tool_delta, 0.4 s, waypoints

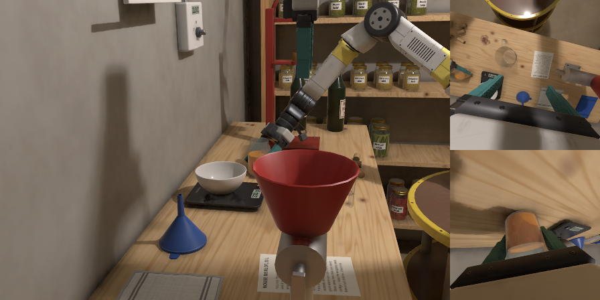R 84 507 1392, -64 69 -33, 45 -1 -89, 75. L 163 136 945, 0 100 0, -22 0 -98, 110. Camera 548, -1 31 95, 100 3 0

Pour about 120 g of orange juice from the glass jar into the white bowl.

R481500482500500500490 L500501500500500500500
